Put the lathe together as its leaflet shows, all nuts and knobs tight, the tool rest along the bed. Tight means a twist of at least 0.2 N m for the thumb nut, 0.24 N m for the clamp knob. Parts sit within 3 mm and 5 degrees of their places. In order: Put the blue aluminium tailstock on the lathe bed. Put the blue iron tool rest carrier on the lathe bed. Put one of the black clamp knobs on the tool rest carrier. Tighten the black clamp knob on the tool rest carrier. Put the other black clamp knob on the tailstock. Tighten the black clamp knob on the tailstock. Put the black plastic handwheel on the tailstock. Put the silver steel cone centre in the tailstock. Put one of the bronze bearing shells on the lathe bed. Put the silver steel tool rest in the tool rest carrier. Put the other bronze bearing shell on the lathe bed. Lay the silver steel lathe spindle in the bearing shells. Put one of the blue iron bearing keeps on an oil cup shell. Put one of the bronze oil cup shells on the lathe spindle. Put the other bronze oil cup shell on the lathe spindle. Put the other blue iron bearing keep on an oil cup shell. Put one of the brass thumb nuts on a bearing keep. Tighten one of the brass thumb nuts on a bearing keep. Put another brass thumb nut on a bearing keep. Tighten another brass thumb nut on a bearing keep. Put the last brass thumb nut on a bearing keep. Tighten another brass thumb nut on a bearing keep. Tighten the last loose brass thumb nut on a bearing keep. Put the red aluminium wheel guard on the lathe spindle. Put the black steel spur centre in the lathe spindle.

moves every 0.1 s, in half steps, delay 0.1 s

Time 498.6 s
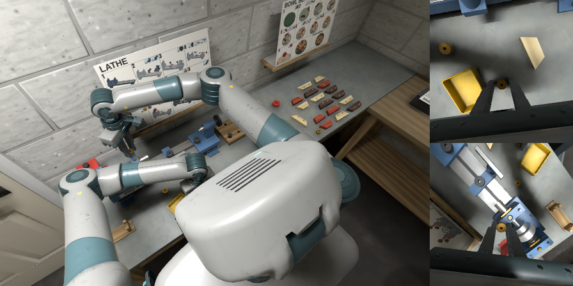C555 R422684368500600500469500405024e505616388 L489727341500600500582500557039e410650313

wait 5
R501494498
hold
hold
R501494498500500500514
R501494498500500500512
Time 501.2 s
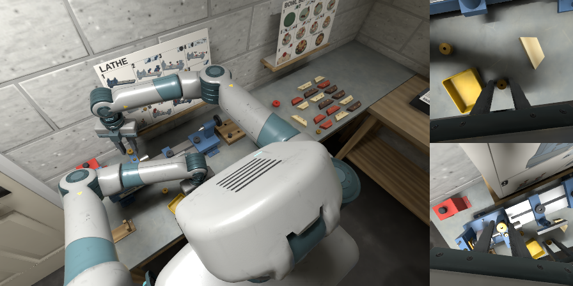C555 R422683367500600500599500514036e505615388 L489727341500600500582500557039e410650313

R501498498500360500500
R501498498500360500500
R501498498500376500500
R501498498502404501500
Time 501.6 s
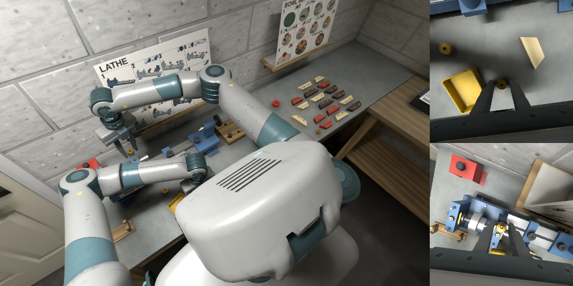C555 R422683367500600500559501581036e505614388 L489727341500600500582500557039e410650313

R501498498502438501500
R501498498500468500500
hold
R501500498500496500500
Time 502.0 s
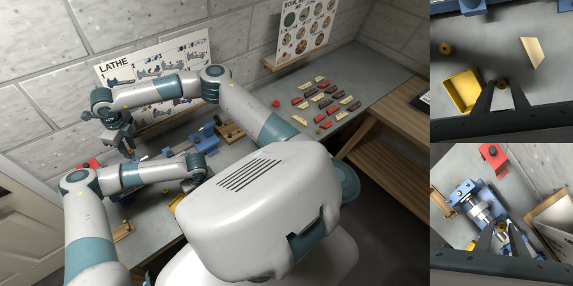C555 R422683367500600500519500598036e505614388 L489727341500600500582500557039e410650313

R503500497500500500464
hold
hold
hold
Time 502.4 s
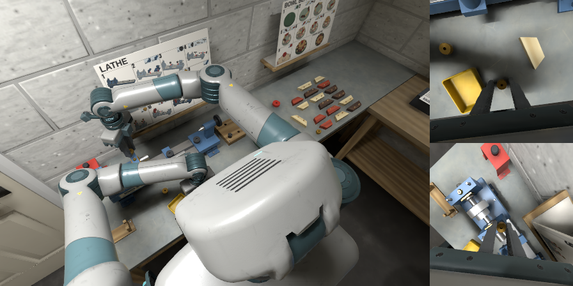C555 R422684367500600499517501599023e505614388 L489727341500600500582500557039e410650313

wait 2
R503498497500522500500
R503498497500546500500
R503496497500564500500
R503496497500570500500
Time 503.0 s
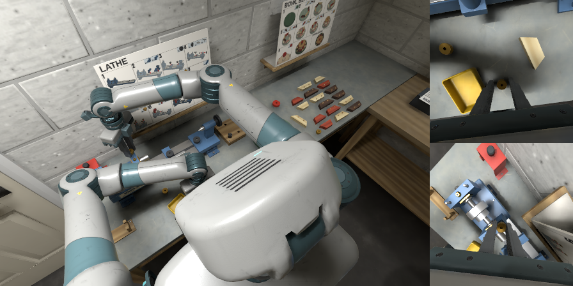C555 R422684367500600499527501596022e505614388 L489727341500600500582500557039e410650313

R503496497500572500500
R503498497500572500500
R503498497500574500500
R503498497500574500500
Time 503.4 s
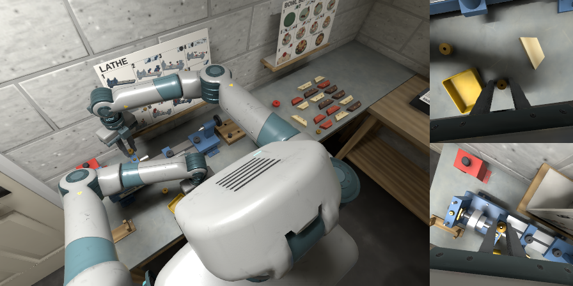C555 R422684368500600500563501578022e505614388 L489727341500600500582500557039e410650313

R503498497500574500500
R503498497500572500500
R501498496500572500500
R501498496500572500500
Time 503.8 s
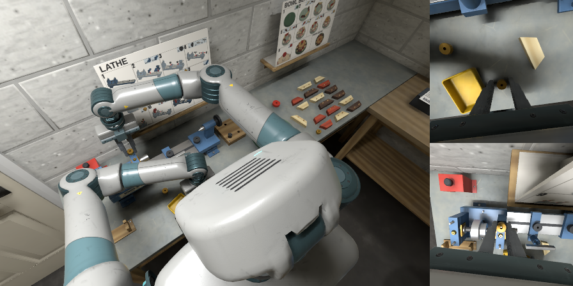C555 R422684368499600500589501546022e505615388 L489727341500600500582500557039e410650313

R501498496500574500500
R501498496500570500500
R501498498500498500500
hold
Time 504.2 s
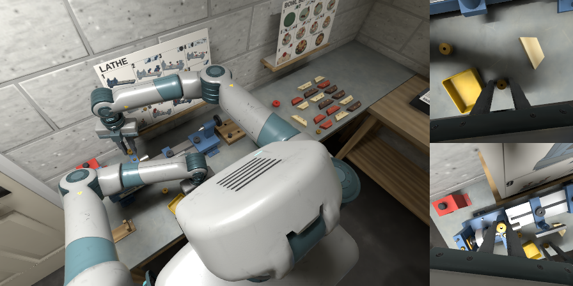C555 R422684368499600500600501507022e505615388 L489727341500600500582500557039e410650313

hold
hold
hold
R501498498500500500500
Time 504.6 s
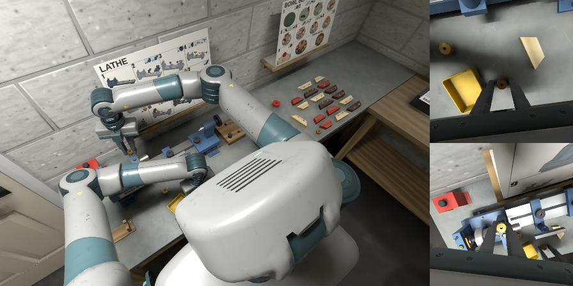C555 R422684368499600500599501517022e505615388 L489727341500600500582500557039e410650313

R501498498500504500500
R500498497500508500500
R500498497500510500500
R500498497500510500500
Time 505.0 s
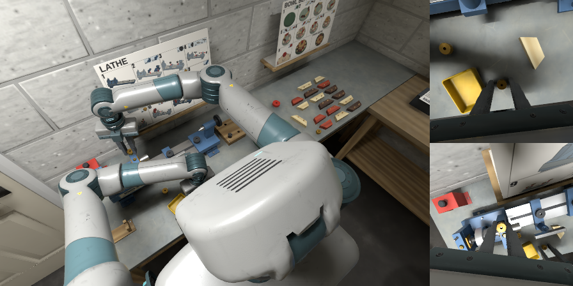C555 R422684368499600500599500515022e505615388 L489727341500600500582500557039e410650313

R500498497500510500500
R500498497500508500500
R500498497500508500500
hold
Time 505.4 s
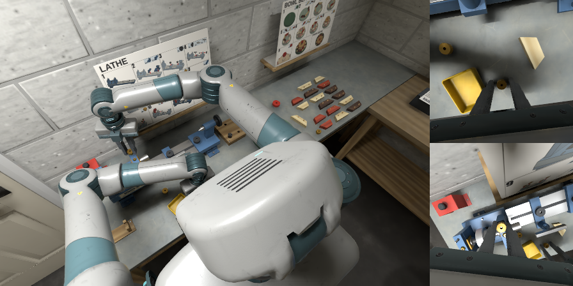C555 R422684368500600500599500511022e505615388 L489727341500600500582500557039e410650313

R501498498500506500500
hold
R501498498500504500500
R501498498500504500500
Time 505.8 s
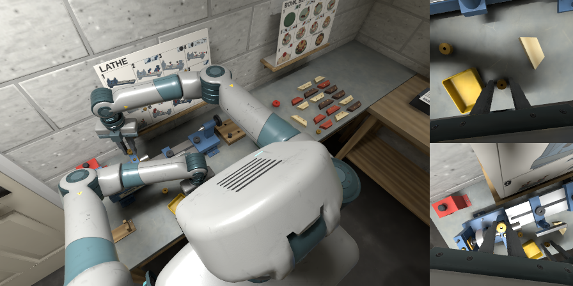C555 R422684368500600500600500509022e505615388 L489727341500600500582500557039e410650313

R501498498500506500500
hold
hold
R501498498500504500500
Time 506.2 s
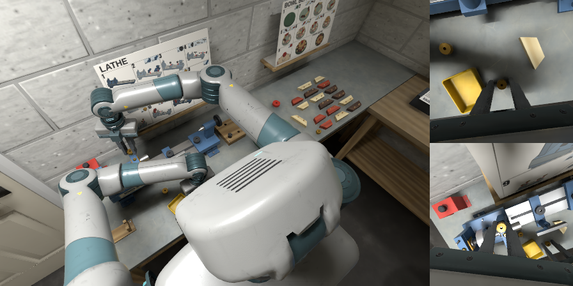C555 R422684368500600500600500507022e505615388 L489727341500600500582500557039e410650313

R501498498500506500500
hold
hold
R501498498500504500500
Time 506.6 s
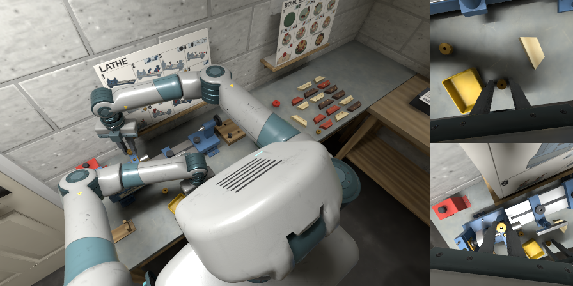C555 R422684368500600500600500506022e505615388 L489727341500600500582500557039e410650313

R501498498500506500500
hold
R503496497500506500500
hold
R501498498500504500500
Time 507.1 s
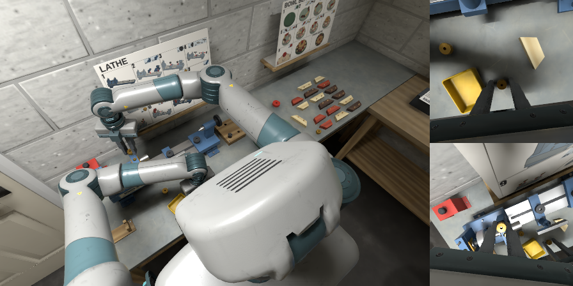C555 R422684368500600500600500504022e505615388 L489727341500600500582500557039e410650313

R501498498500504500500
R501498498500506500500
hold
R501498498500506500500
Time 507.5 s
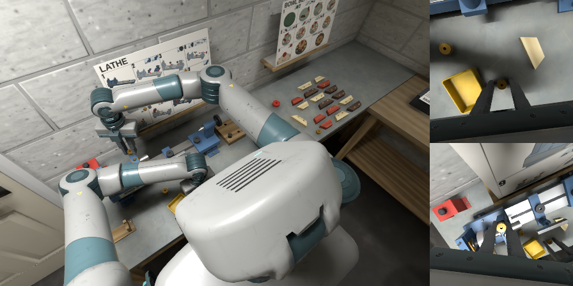C555 R422684368500600500600500502022e505615388 L489727341500600500582500557039e410650313

hold
R501498498500506500500
hold
R501498498500506500500
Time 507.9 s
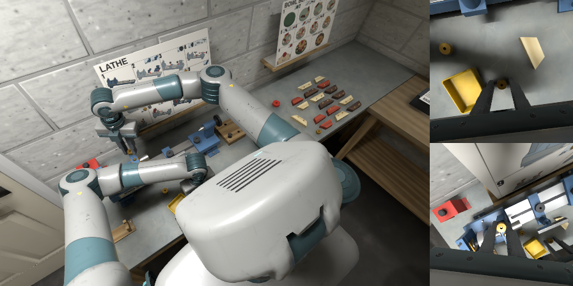C555 R422684368500600500600500501022e505615388 L489727341500600500582500557039e410650313

hold
R501498498500506500500
hold
R501498498500506500500
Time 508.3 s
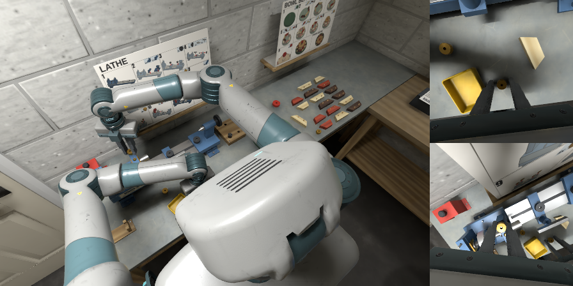C555 R422684368500600500600500499022e505615388 L489727341500600500582500557039e410650313

hold
R501498498502506501500
hold
R501498498500506500500
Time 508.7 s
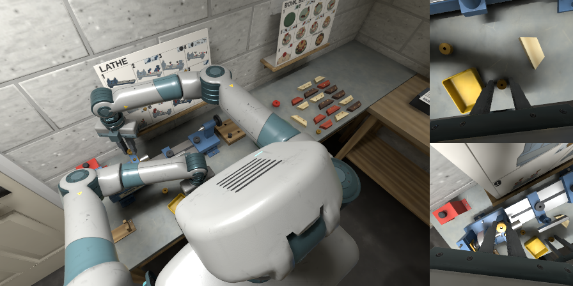C555 R422684368500600500600500497022e505615388 L489727341500600500582500557039e410650313

R501498498500506500500
hold
R501498498500506500500
hold
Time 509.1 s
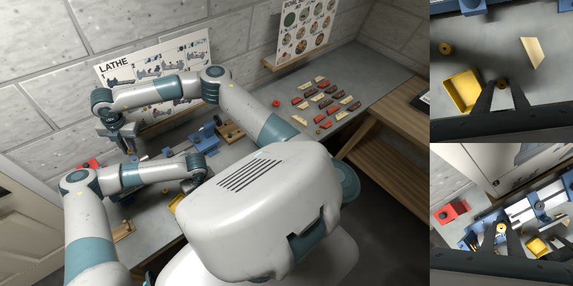C555 R422684368500600500600500495022e505615388 L489727341500600500582500557039e410650313

R503498497500506500500
hold
R503498497500506500500
R503498497500506500500
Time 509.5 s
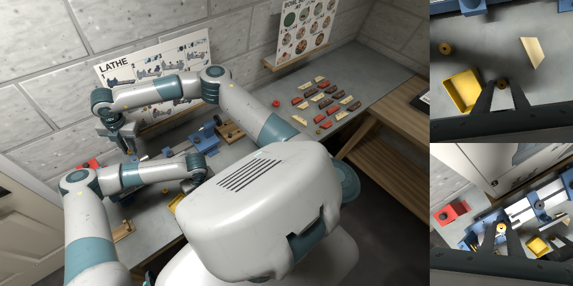C555 R422684368500600500600500494022e505615388 L489727341500600500582500557039e410650313

hold
R503498497500500500500
hold
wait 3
R501498498500500500516 L501498498500500500493
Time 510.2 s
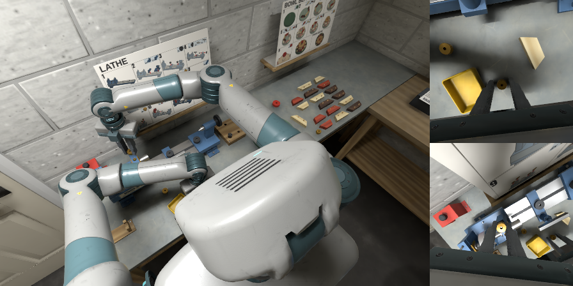C555 R422684368500600500600500493022e505615388 L489727341500600500582500557039e410650313

L503500497
L504502498500500500468
L504502498
hold
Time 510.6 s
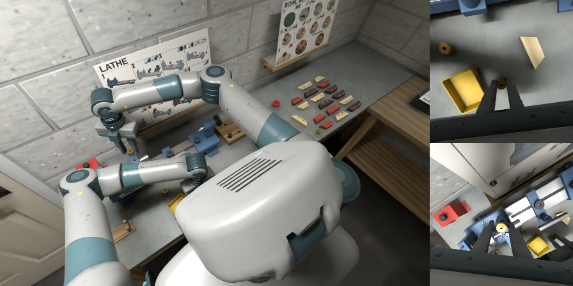C555 R422684368500600500600500493038e505615388 L489727341500600500582500557023e410650313

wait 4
R503498497
hold
hold
hold
R501478498 L503488497
R504458501 L501474496
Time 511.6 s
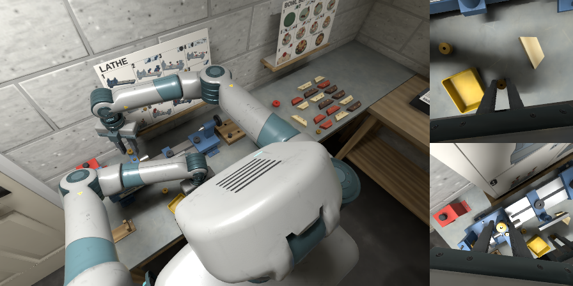C555 R422684367500600500600500493038e505615388 L490727341500600500582500557023e410650314

R526444512 L495454496
R554444523 L488442492
R585460536500502500500 L473444485500496500500
R605478543500504500500 L460454476500492500500
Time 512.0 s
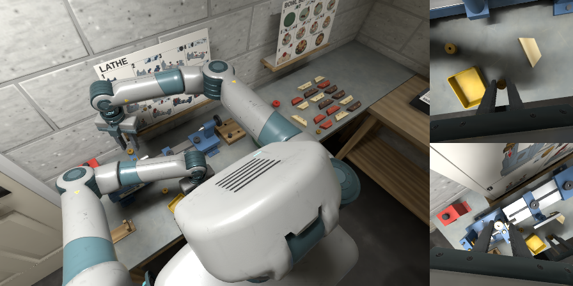C555 R425677369500600500600501492038e508611390 L489722340501600500582499557023e409647314

R614490548 L448468469500488500500
R614496548498504499500 L439476466499488502500
R614496548498504499500 L436480464499488502500
R615498551 L436480464499488502500e441478452
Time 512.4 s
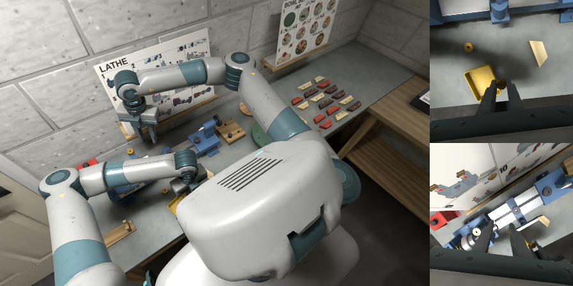C555 R443674377499600501600501491038e525610399 L481716336501600500579499561023e401644309

R618498553500504497500 L438482462500488500500
R619498552 L438482462500488500500
R619496552500504497500 L438484462500488500500
R617496551500504500504 L436486464499488502500
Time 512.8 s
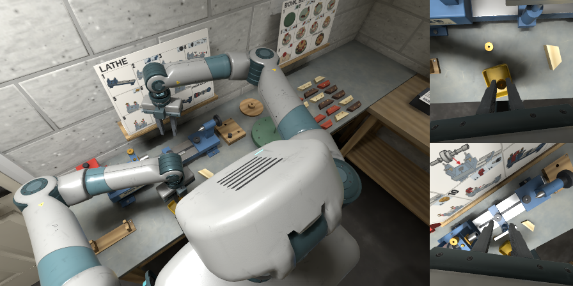C555 R462674386499600500599501489038e545610405 L471713330501600500575499567023e391641301

R616496552500504500500 L433486464499488502500
R617498551500504500497 L433484464499488502500
R617500551500504497500 L432480465500488500500
R617500551500504497500 L434476467500488500500
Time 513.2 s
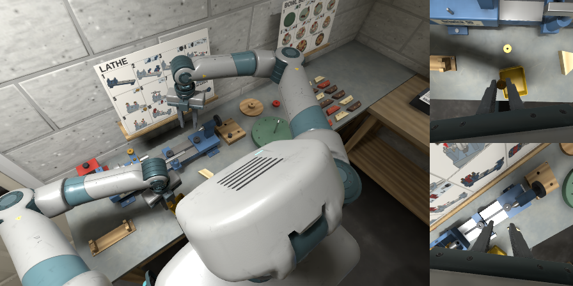C555 R481673395499600500599501486039e566610407 L460710325500600500570500572023e382638290

R616498552500504497500 L434474472500486500500e454470437
R615498551e612498483 L437470478500482500500
R616498546500504500500 L442466487500478500500
R619500539500504500500 L447460494500476500500
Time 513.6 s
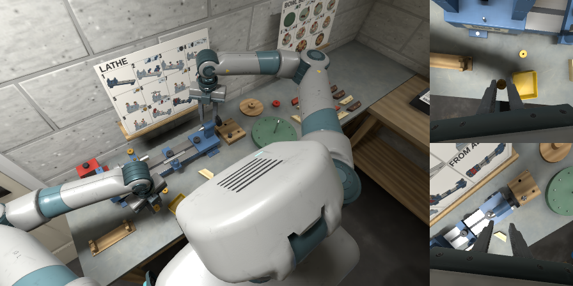C555 R500674404500600500599500484039e585611406 L449707320501600500564499577023e374634279

R623506532 L450460500499474502500
R625508523501504498500 L452458504499474502500
R626508516 L454454505500472500500
R620508511500504497500 L456456505500474500500
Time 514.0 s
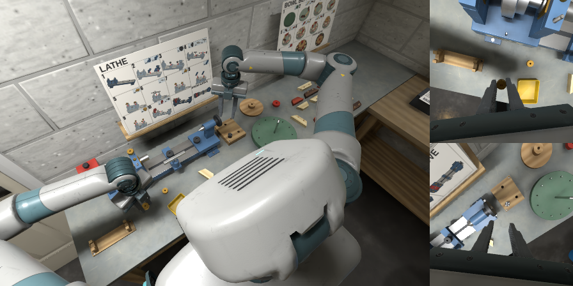C555 R520674410499600500598501482039e605611400 L440700320500600500552500585023e370628272

R587506503 L469468502500482500500
hold
R515500497500500500500
hold
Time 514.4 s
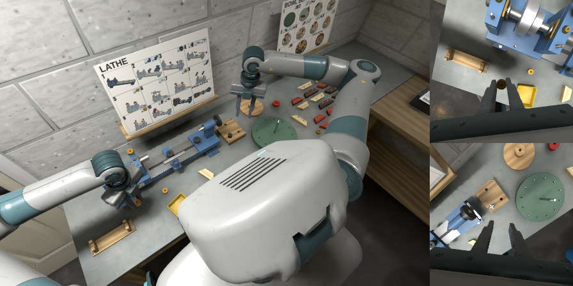C555 R536676412500600500598500481039e619612393 L435695321500600500542500591023e368625268

hold
hold
hold
hold
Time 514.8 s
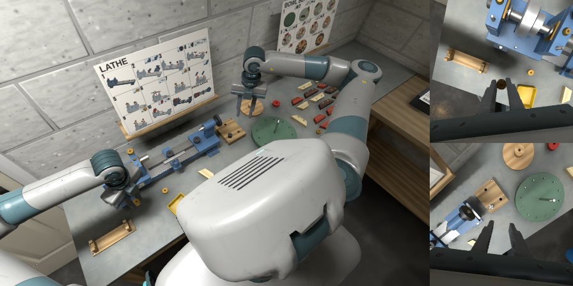C555 R536676412500600500598500481039e619612393 L434695321500600500542500591023e368624268

R498496496 L500498494
hold
hold
R498498496
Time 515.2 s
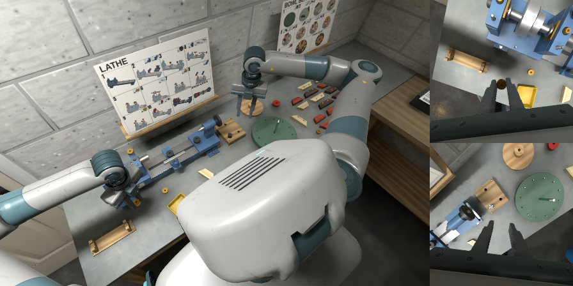C555 R536676412500600500598500481039e619612393 L435695321500600500542500591023e368624268

hold
hold
hold
R540502503500502500504 L484484500502490501500
R581508507 L469470502502482501500
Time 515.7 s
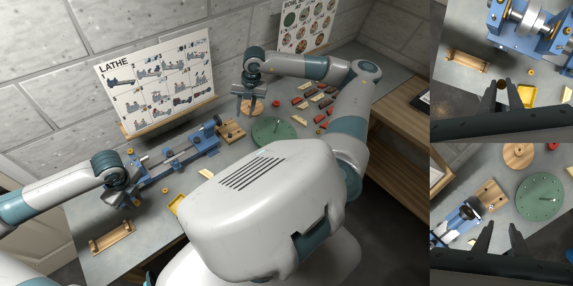C555 R536676411500600500598500481041e619612393 L435695321500600500542500591023e368624268

R616512512500504500497 L456456505500474500500
R626514513 L454452505500474500500
R626514513 L452452506500474500500
R624516512501502498500 L452454509500474500500
